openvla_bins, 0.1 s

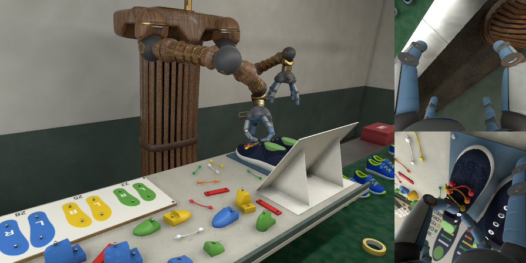R 300 52 1384, -5 97 -26, 98 9 15, 13, tips 0 -17 163, 145 0 159, 0 16 163, -145 0 158. L 544 -206 1824, -5 95 31, -79 15 -60, 195, tips 0 110 179, 110 0 179, 0 -110 179, -110 0 179. Base. Camera 557, 4 -95 -31

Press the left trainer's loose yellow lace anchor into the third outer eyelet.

128 125 128 128 128 128 18 128 128 128 128 128 128 128 128 128 128 128 128 128 128 128 128 128 128 255 128 128 128 128 128 128 128 128 128 128 128 128 128 128 128
